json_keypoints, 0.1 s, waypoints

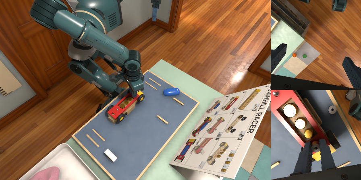R 315 -415 95, 0 0 -100, -62 78 0, 16. L 352 -15 272, 0 0 -100, 0 100 0, 110. Base. Camera 420 -870 758, -12 58 -81, 98 20 0
{"right": {"points": [315.0, -415.0, 215.5, 326.2, -429.1, 95.5, 303.8, -400.8, 95.5]}, "left": {"points": [351.9, -14.8, 392.2, 351.9, 50.1, 272.2, 351.9, -79.9, 272.2]}, "base": [0.0, 0.0, 0.000]}

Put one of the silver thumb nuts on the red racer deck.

{"right": {"points": [315.1, -414.7, 212.6, 324.4, -427.3, 92.6, 305.0, -403.0, 92.6]}, "left": {"points": [352.1, -15.0, 392.5, 352.1, 50.0, 272.5, 352.1, -80.0, 272.5]}, "base": [-0.3, -0.3, -0.001]}
